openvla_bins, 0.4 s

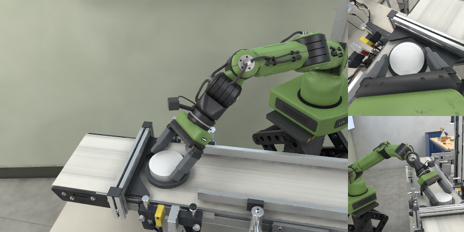R -18 113 813, -60 78 17, -46 -51 72, 94. Camera 618, -7 -79 -61

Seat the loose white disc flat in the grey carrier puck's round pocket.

136 93 109 126 127 130 255
